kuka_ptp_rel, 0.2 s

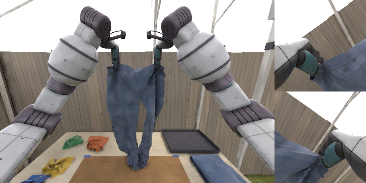R joints 101 27 -39 99 38 -102 39, 733 -123 1643, 50 1 -87, 87 0 50, 0, tips 19 43 153, 26 65 155, 5 62 153. L joints 98 24 -33 99 33 -105 35, 732 132 1643, 50 0 -87, -87 0 -50, 0, tips 21 -46 154, 33 -62 155, 5 -62 154. Torso joints 565. Base. Head 0 12. Camera 128 0 1599, 98 0 -21, 0 -100 0

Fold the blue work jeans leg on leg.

R: PTP_REL {A1 2.38, A2 -0.73, A3 0.37, A4 -1.70, A5 -0.42, A6 0.22, A7 -1.12}
L: PTP_REL {A1 2.52, A2 -0.71, A3 0.23, A4 -1.69, A5 -0.42, A6 0.31, A7 -0.91}
L: GRIP(0.6)
